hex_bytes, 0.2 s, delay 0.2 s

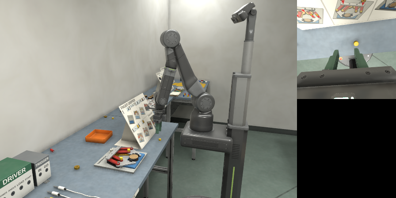R 67 560 1391, -3 100 0, 35 1 94, 39. Base. Camera 644, 0 24 97, 100 0 0

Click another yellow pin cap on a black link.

7FD82D883800800800A5C800800800
